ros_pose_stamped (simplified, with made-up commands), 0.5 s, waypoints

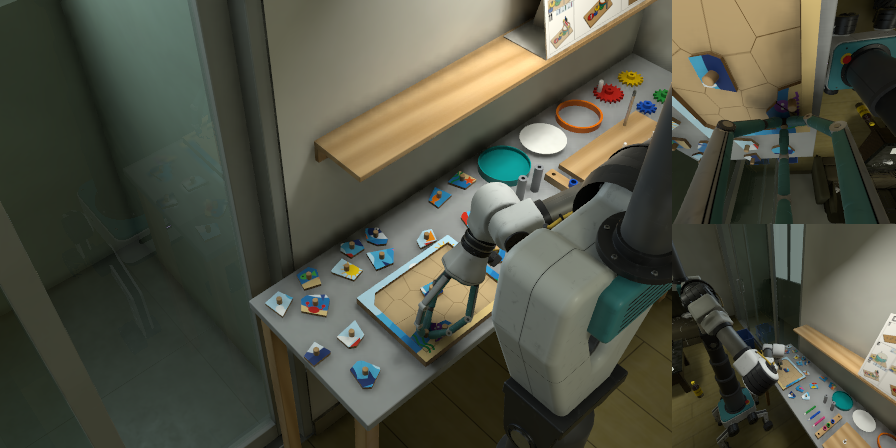R 348 -132 36, 6 47 -88, -81 54 23, 9, tips 0 -10 199, 9 6 199, -11 6 199. Base. Camera -224 515 1262, 54 -41 -73, -64 -77 -4
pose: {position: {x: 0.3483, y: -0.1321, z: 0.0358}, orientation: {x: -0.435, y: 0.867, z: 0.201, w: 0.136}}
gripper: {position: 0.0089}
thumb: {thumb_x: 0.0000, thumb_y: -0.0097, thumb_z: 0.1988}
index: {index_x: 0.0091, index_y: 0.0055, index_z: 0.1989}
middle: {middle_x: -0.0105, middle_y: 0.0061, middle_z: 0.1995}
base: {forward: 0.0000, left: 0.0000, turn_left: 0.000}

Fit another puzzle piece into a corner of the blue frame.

pose: {position: {x: 0.3477, y: -0.1317, z: 0.0359}, orientation: {x: -0.435, y: 0.867, z: 0.201, w: 0.136}}
gripper: {position: 0.0182}
thumb: {thumb_x: 0.0000, thumb_y: -0.0159, thumb_z: 0.1987}
index: {index_x: 0.0144, index_y: 0.0085, index_z: 0.1988}
middle: {middle_x: -0.0156, middle_y: 0.0088, middle_z: 0.1996}
